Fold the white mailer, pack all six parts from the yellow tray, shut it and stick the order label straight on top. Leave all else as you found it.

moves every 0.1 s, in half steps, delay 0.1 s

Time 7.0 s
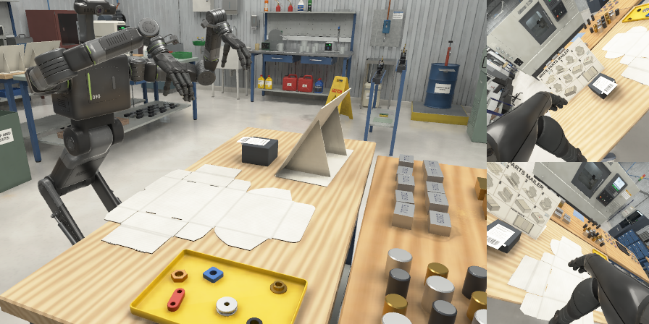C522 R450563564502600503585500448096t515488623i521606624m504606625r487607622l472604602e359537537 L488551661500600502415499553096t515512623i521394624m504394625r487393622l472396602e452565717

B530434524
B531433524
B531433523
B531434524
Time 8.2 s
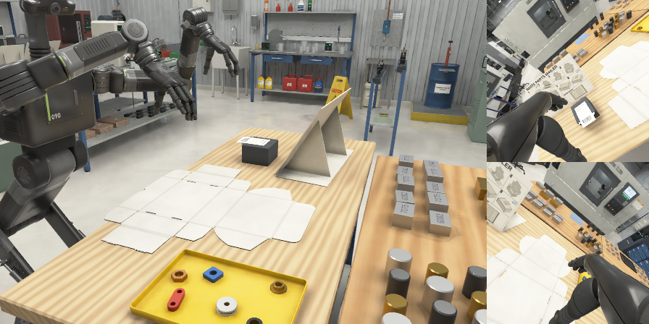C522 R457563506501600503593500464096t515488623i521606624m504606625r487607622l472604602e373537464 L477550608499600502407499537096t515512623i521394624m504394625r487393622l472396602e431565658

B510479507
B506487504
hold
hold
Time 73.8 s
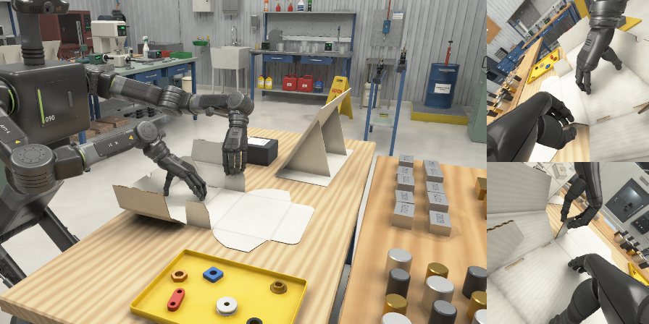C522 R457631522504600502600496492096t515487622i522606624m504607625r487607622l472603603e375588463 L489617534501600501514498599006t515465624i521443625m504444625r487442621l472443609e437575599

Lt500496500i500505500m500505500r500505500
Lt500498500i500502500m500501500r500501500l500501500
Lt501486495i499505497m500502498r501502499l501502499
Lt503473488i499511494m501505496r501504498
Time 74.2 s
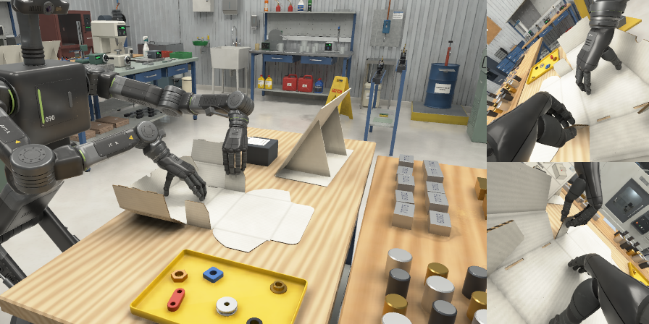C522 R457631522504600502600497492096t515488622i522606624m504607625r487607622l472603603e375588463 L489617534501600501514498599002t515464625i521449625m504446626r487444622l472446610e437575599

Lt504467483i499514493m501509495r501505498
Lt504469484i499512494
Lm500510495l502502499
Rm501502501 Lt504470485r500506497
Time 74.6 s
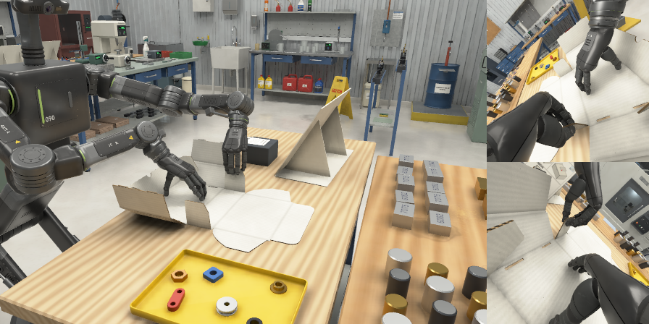C522 R457631522504600502600497492096t515488622i522606624m504607625r487607622l472603603e375588463 L489617534502600501514498599000t514462624i517450623m504447625r488443622l471446609e437575599

Lt505470485i502513494
hold
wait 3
L500498500500498493500
L492498502498500485500e503524554
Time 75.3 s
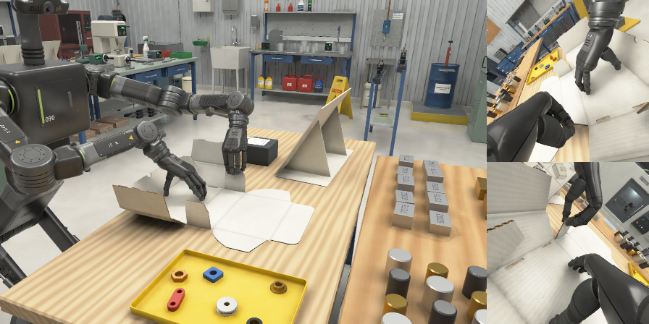C522 R457631522504600502600497492096t515488622i522606624m504607625r487607622l472603603e375588464 L489617534502600501515498599000t514462624i517451623m503447625r487444621l471447609e437576600

L482496505497500479500
L477496507496502476500
L474498507495502473500
L474500507494502472500
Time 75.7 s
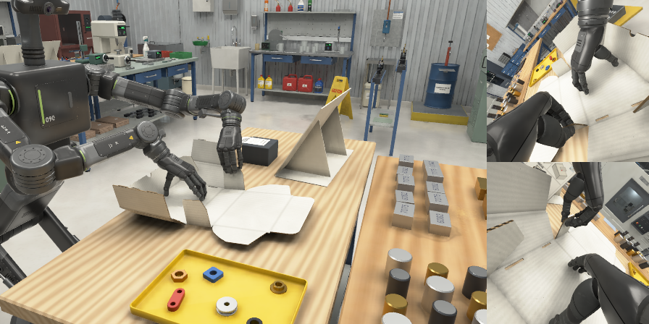C522 R457631522504600502600497492096t515487622i522606624m504606625r487607622l472603603e375588463 L486617534517599499516498599000t514462624i517450623m503447625r487444621l471447609e437582614

L469504509493502470500
L465506511493504470500
L462510511495504478500m502509496r501504499l504501500
L465514511499504494500
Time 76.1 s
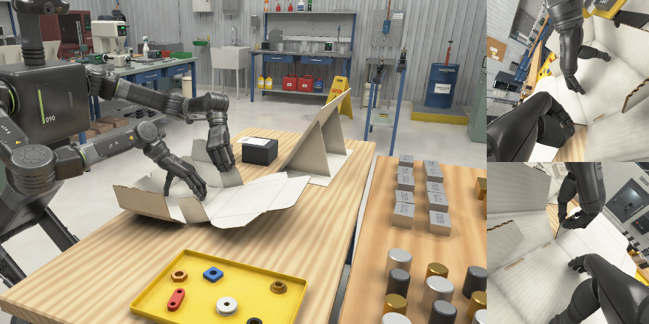C522 R457631522504600502600496492096t515487622i522606624m504606625r487607622l472603603e375588463 L482617536537593494518499598000t513462624i517450624m503447625r487445621l470447609e434588626

L466518509503504514500
Rm500502501 L469522509506504528500
L472528506509504531500
L475534506509504534500t510470485i502514493l499503499
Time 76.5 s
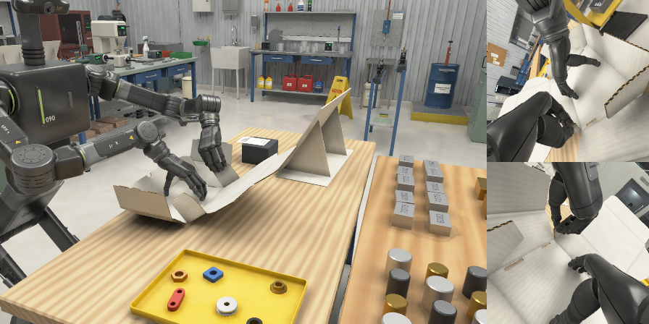C522 R457631522504600502600497492096t514487622i522606624m504607625r487607622l472603603e375588463 L476619537531595494521500598000t511461623i517450624m505448625r487445621l474445610e433588626

L480538506509504534500
L485542505510504532500i500513494l497503499
L489542502510504530500t510470485i495508496
Rt502505501m500500501 L493540500509504527500
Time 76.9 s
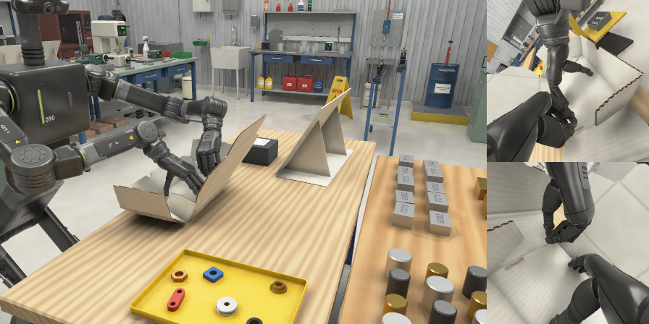C522 R457631522503600502600497493096t514488622i522606624m504608625r487607622l472603603e375588464 L471623538512599498524499597000t513461623i524449624m505448624r488446621l473446609e434589621

L499530502507502519500t510472486i497515493l500503500
Lt509474487i498518491m500509496
hold
Rm499499501 Li501519490l501503499
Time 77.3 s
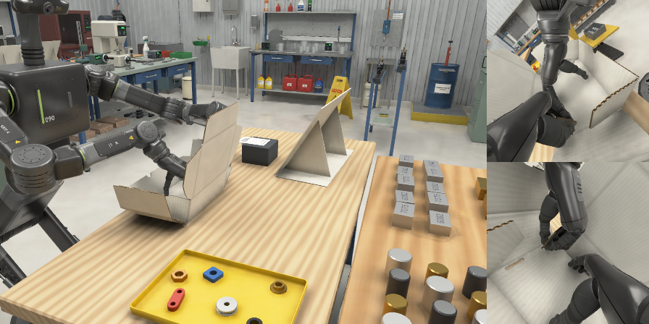C522 R457631522503600503600497493096t515488622i522606624m504608625r487607622l472603603e375588464 L469626538503600500526499596000t515459623i520447625m505447625r488447621l472448609e434589619

hold
Rm499498502 Li499518491
Rt502505501
hold
hold
Rt503505501m500497502
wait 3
Rt503505501m499496502
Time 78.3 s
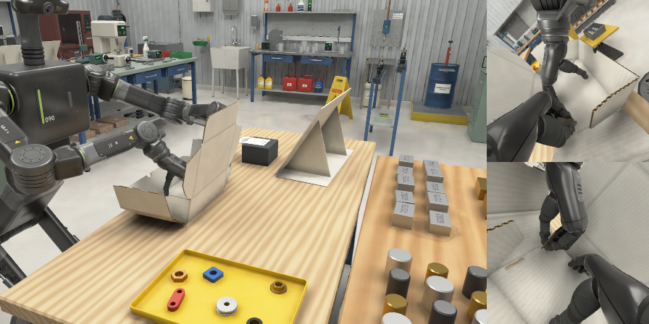C522 R457631522503600503600497493096t515488622i522606624m504607625r487607622l472603603e375588463 L469626538503600500527499596000t515459623i520447625m505448625r488447621l472449609e434589619

hold
Lt507474488i500519491
hold
hold
Rm500496502
Rm500495502
hold
hold
hold
hold
Rm499495502
hold
Rm499494502
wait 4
Rm500494503
hold
hold
hold
Rm499493502 Lt508474488i498519490m500507497r500501500l501503499
Rt503505501
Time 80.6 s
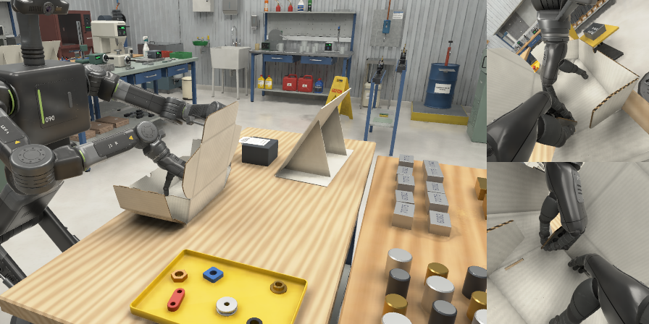C522 R457631522504600502600496493096t515488622i522606624m504607626r487607622l472603603e375588463 L469626538503600500526499596000t515460623i521448625m505448625r488447621l472449609e434589619

hold
hold
hold
hold
Rt504505501
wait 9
Rm500494501
hold
hold
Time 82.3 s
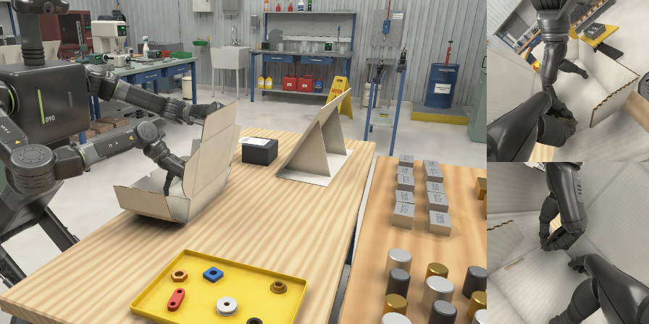C522 R457631522503600503600497493096t516487622i522606624m504607625r487607622l472603603e375588463 L469626538503600500526499596000t516460623i523448625m504448625r488447621l473449609e434589619

hold
Lt506475488i496520490
Rm499493503
hold
hold
hold
Li497520488l501503499
hold
hold
Rm499493503
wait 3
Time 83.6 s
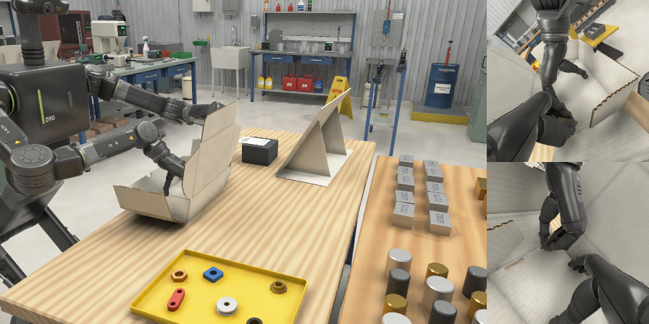C522 R457631522504600502600496493096t516487622i522606624m504606625r487607622l472603603e375588463 L469626538503600501527499596000t516460623i521448624m504448625r488447621l473449609e434589619

hold
hold
hold
Rm499493502 Li498521489l500502499
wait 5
L503520502
R495528497 L505530503
R493502496 L505538503
R490472494 L507536504502496501500
R488432493t501502501e507460485 L507528504t504476489i498522488l499501500
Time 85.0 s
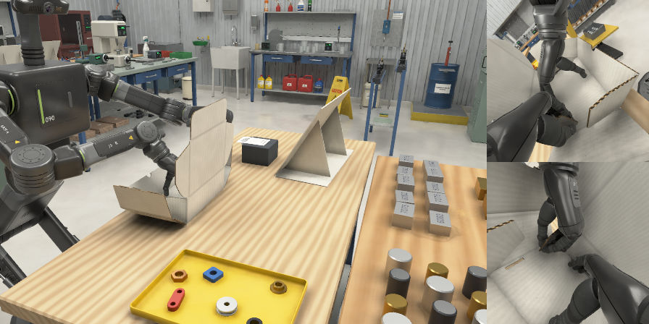C522 R456631522503600502600497493096t517490622i522606624m504608626r487607622l472603603e375588463 L469629538502600500527499596000t518460623i521448625m504448625r488447621l473449609e433590618

R486398491501500503500t498498501m500500499e509444482 Lm500506497r500502499
R481384488t497497500m501505498e506440480 Lt502471485i499515493m500507496l500501500
R477386481t497497500m501506498e496446476
R461406461505506496500e474460460
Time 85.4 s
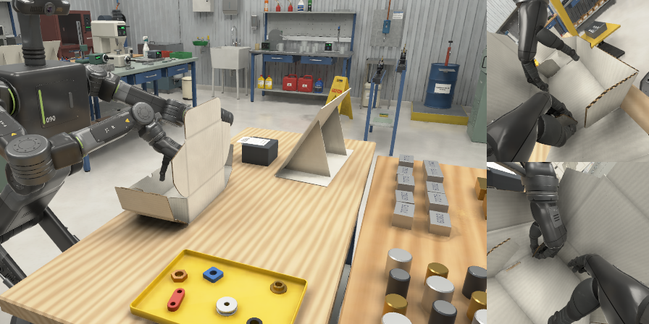C522 R453612520501600503600499493096t516490623i522606624m504604626r487607622l472603603e376577459 L470630538503600500525499597000t518460623i525448625m504448624r487448620l474450609e433591619

R443430440510514492500
R426458422512518489500
R419476415512520489500
R416486412512522489500 Li492515492m501506497
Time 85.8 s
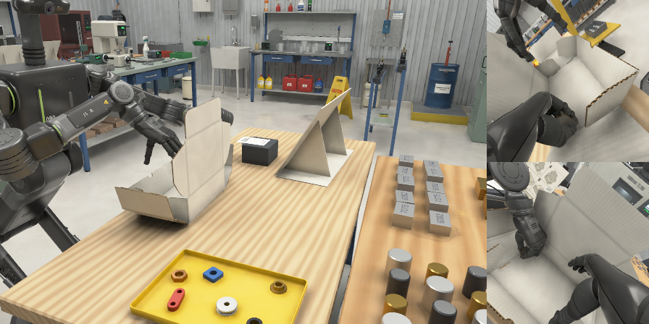C522 R443599508508599508599494484096t515488623i522606624m504606625r487607622l472603603e362575446 L470630538504600500525499597000t518461623i527449624m504449624r487448620l474450609e433591619

R420490414512522489500
R422492410512520489500e372498440 Li493516492
R425496410513520487500e362490448
R433502408515518484500 L500520504
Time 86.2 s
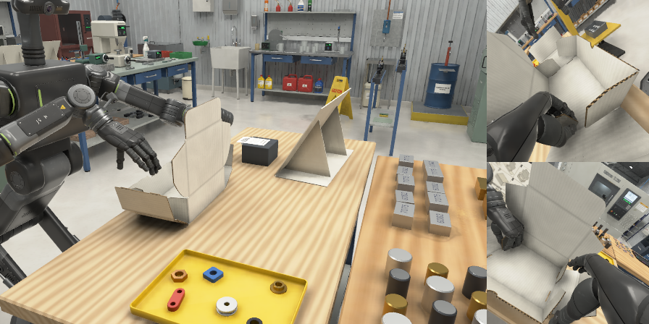C522 R428596491518597515594487469096t515488623i522606624m504606625r487607622l472603603e338575434 L470630538503600500525499597000t517460623i521448625m504448624r487448620l474450609e433591619

R444512410517516480500 Li500516493m501508497l501502499
R460534420518516478500
R473558438516516479500
R488578471511514483500 Li497518491l500501500
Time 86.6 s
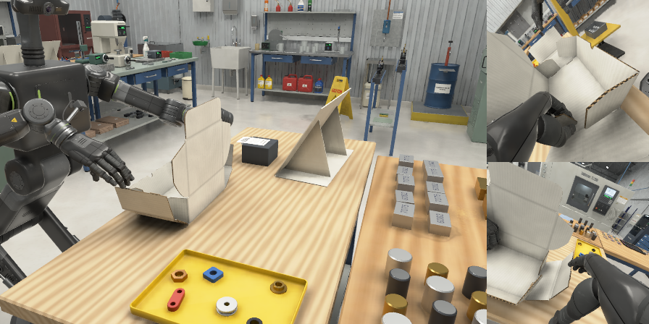C522 R419599474533592523588479457096t515488623i521606624m504606625r487607622l472603603e311573431 L470630538503600500525499597000t518460623i523448625m505448625r487448620l474450609e433591619

R498582496506512490500
R504558509503508495500
Lt504472486i499517492l501502499
hold
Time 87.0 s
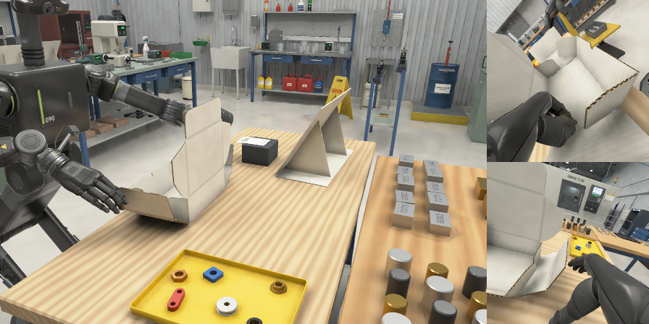C522 R418612472540588524583476450096t515488623i521606624m504606625r487607622l472603603e308576432 L470630538503600500525499597000t517460623i520448625m505448625r487448620l473450609e433591619

hold
L500520507503500502500
R502500501
hold
R510504514501502503500 Li496518491m499507496r501501500l500501500
R522514536502504508500 L500516507
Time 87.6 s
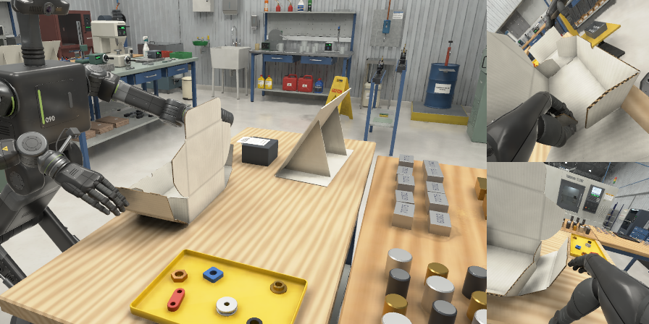C522 R419612472541588524583475450096t515488623i521606624m504606625r487607622l472603603e308577432 L470630538503600500525499597000t518460623i523448625m505448625r487448620l474450609e433591619

R531514555501504510500 L500514507
R529506563495506504500e575542512 L501512506
R524492563485508498500
R522486566477508492500
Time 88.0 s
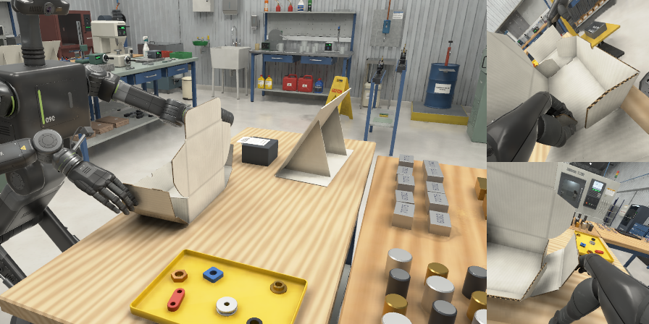C522 R423614480538590523582479447096t515488623i521606624m504606625r487607622l472603603e319584433 L470630538502600500525499597000t518460623i522448625m503448624r488448621l474450609e433591619

R524486567474510493500
R525490565476512497500
R526494552477516499500t500504501i500493502m500495500r500495500l500497502
R526498533477522499500
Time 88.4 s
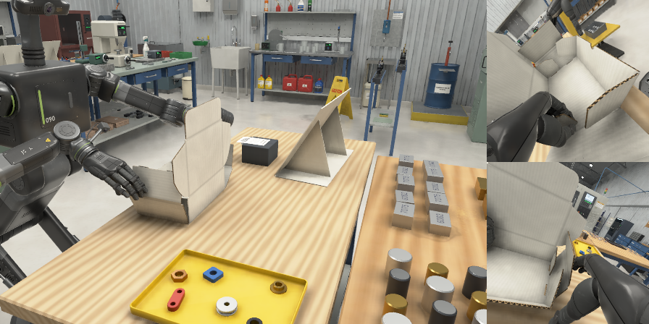C522 R428613492543590504576466445096t515488623i521607624m504606625r487606622l472603603e341595442 L470630538503600501525499597000t517460623i522448625m503448624r488448621l474450609e433591619

R529498518478524501500t500508501i501491501m500490500r500491500l500496502
R529498511479524503500t500502501i501493501m500495500r500495500l500496502e574504544
R526496507480516506500i501496500m500495500r500495500l500496502 L500506504
R521494508478502505500t501508501i501497501m500499500r500495500l500497501 L500498504
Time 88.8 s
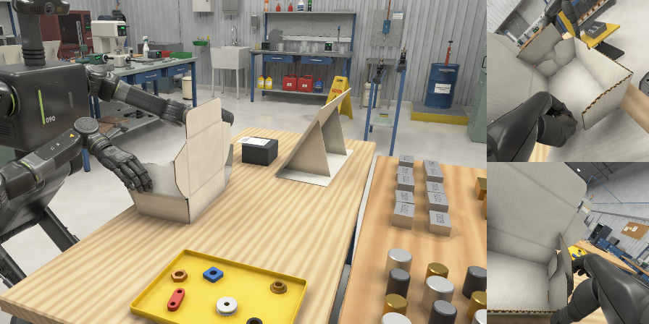C522 R434613495541590484567458439089t514493624i520598625m504597625r487597622l472597606e356597451 L470630538502600501525499597000t518460623i522448625m503448624r488448621l474450609e433590619

R515494510479488508500t501524502i501491502m500496500r500496500 L498494503
R511496512481478512500t502536500i500484502m500493500
R510496514483474513500t502531499i500482501m500493500
R510498514481472514500t501517498i500483500m500493500r500498500l500499501 Lt505472486i497519490r500501499l499500500
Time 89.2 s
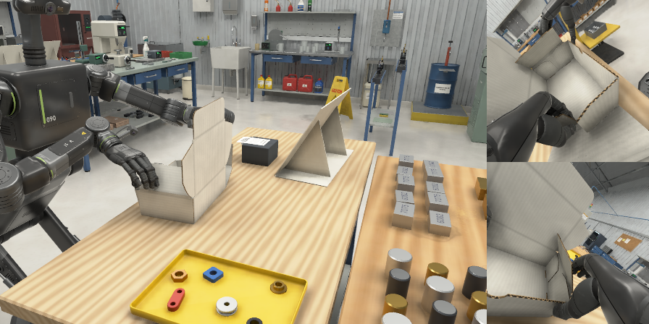C522 R437613496538589475574454451059t515516626i520590627m504591625r487593622l473594607e359594451 L470629539502600501525498597000t518460623i522447625m503448624r488449620l474451609e433590619

R510500514483472515500t501512496i501480497m500484499r500493500l500494502
R510504514485472519500t500504497i501486497m500487499r500488500l500488502
R510508514487472520500t501505498i501490498m500489500r500484500l500484501e506476490
R510508511487474520500t502501500i501496500r500484500l500485500
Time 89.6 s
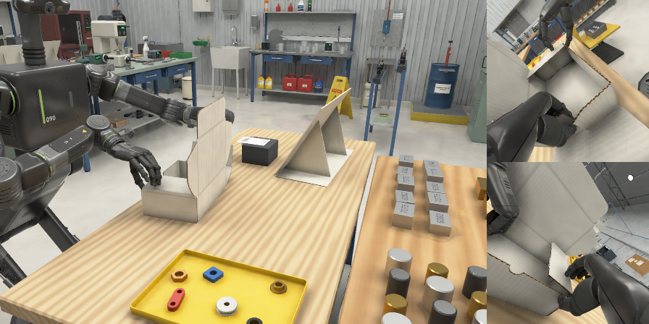C522 R438613499533590471586459471036t513524624i520575625m504576624r487584622l473584609e360590450 L470629539502600501525498597000t519460623i522447625m504450624r488450619l473451609e434590619

R509510508489476521500t502501500m500498500r500489500l500490500 L497504501
R508514503492478523500t502500500i500499500 L499512502
R507516500495480523500t502499500i501500500m500501500 L499522502
R505516496496480521500t502499500i500501500 L500526500
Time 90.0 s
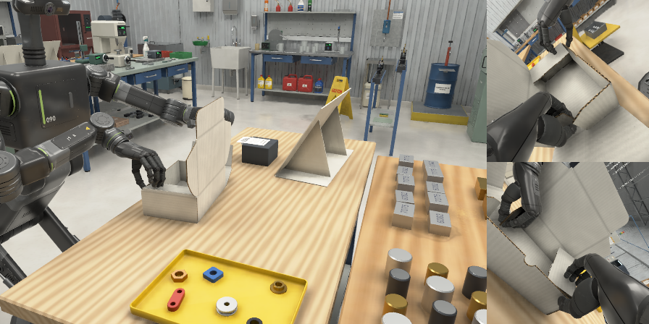C522 R438615500526591469594468487036t513522624i521573625m504573624r487570622l472572609e361587449 L470630539502600501525498597000t519459623i522447625m504450624r488450619l473451609e433591619

R506522494498484525500m500502501 L500530500
R509528489504494531500m500500501r500498500l500499500 Lt500472486i498516493
R510534488507504533500
R508540484509512534500
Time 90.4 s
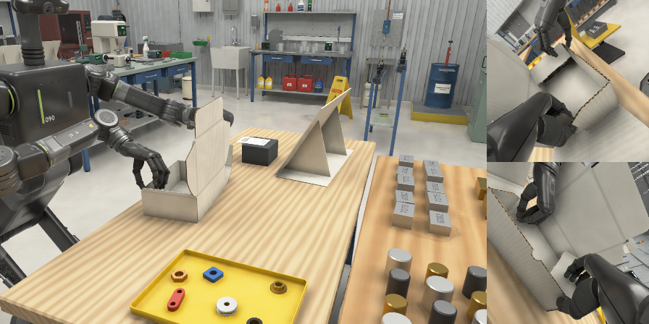C522 R438617500513594469599485497039t515519624i521574625m504573625r487568620l472571609e363583449 L470630538503600500525500597000t519460623i522447625m504450623r488450619l473451609e433591618

R505536484508512529500
Rr500502502
R495536485507506511500t500503500
hold
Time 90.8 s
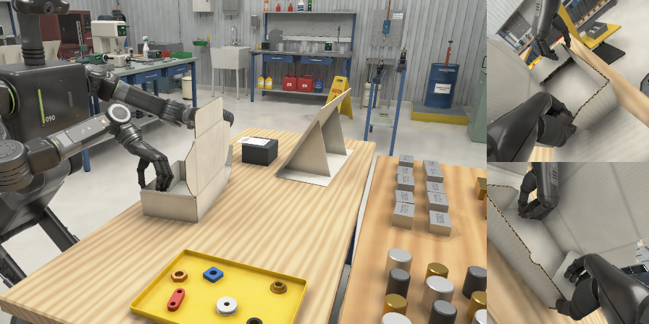C522 R439618500501595470600496493041t515516624i521574625m504571623r487566619l472571609e367582451 L470630539502600500525500597000t518459623i522447625m504450624r488450619l473451609e433591618

hold
R494530487501494513500m500503503r500501502e493498493
R493524489497486517500t501500500i500504501m500506503r500505502l500504501 L502532501
R494518491494480517500t500493500i500510501m500512503r501508502l500512501 L500534500
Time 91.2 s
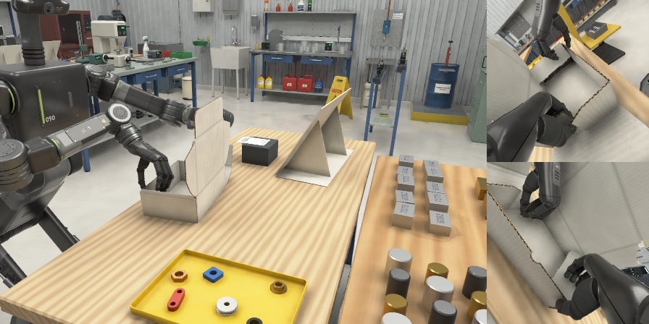C522 R439618500500595468600499498041t515517625i521575625m504572623r487565619l472572610e367580451 L470630538502600500525500597000t519460623i522447625m504450623r488450619l473451609e433591618

R494512494492478516500t500488500i500514500m500516502r500517503l500518499 L500536500
R498506496491476514500t499489499r500516502l501513499
R499500494491476514500t500501500i500498500m501508503r500512501l500502499
R500496488501472513500t499500500i501500500m501509502r500510500l500501500
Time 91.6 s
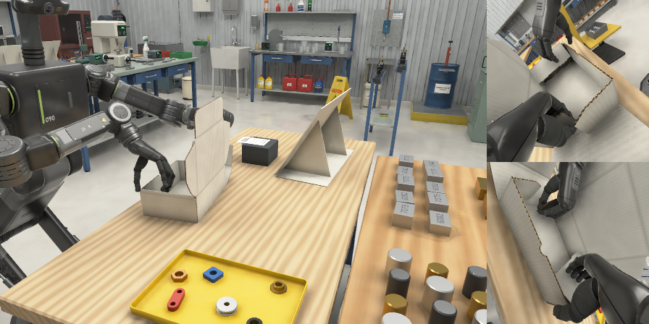C522 R436618500499592461599507514064t515506624i521587626m504585625r488583622l473588609e367578450 L470630538502600500525500597000t519460623i522448625m504450623r488450619l473451609e433591618

R499498483509468513500t500495500i500506500m501513501r500511500l500505498 L499536502
R501498477514466511500t500487500i500514500m500521499r500513500l500510497
R502500475514464511500t500488500i500512500m500519498r500510500l500508496
R502500475514464511500m500513498
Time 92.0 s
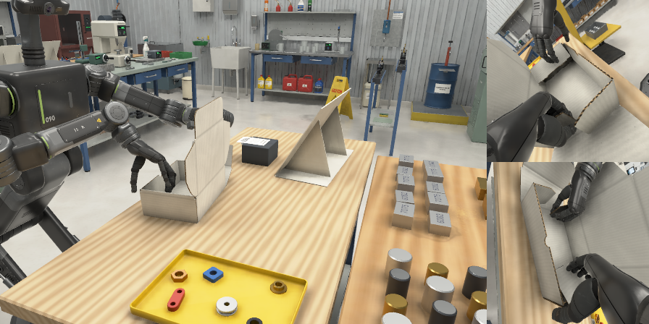C522 R435617497500594467592513537089t515497625i521598626m504605625r488598622l473594607e361577445 L470630538502600500525500597000t519460623i522448625m504450623r488450619l473451609e433591618

R502500478514464511500m500505499l499505498
R508502479516466512500m500494501
R517502480517468511500i500499500m500490501
R522504481515468510500
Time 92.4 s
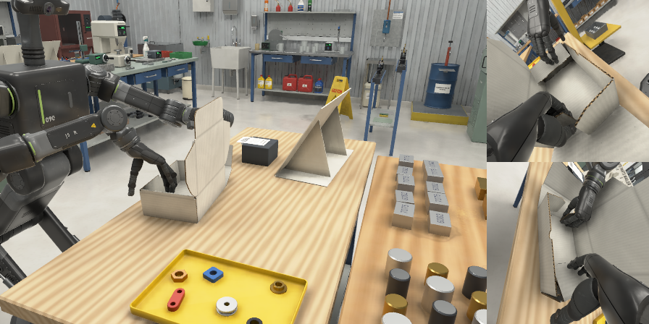C522 R435616493499597476580515558093t515494624i521600626m504605624r488600622l472599605e357576443 L470630538502600500525500597000t519460623i522448625m504450623r488450619l473451609e433591618

R522504481515468510500m499493501e506492502
R522506481514468511500m499494501e512498507
R524506480514468511500t500502500i500498500m499495501r500498500l500498501e520500513
R530508483514468509500t500505500i500496500m499494501r500496500l501496502
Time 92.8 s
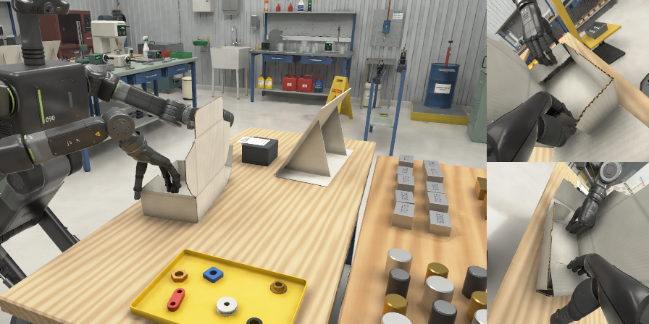C522 R438616490498599486564512576089t515495625i521599626m505599625r488599622l472599605e359576444 L470630538502600500525500597000t519460623i522448625m504450623r488450619l473451609e433591618

R535510486513468506500i500496500m499494501r500496500
R539512487514468504500t500504500i500496500m499495500r500496500l500497501
R539514487514470504500t500503500i500499500m499499500r500494500l500496501
R538514489511470502500t501514501i500493501m500496500r500494500l500497501
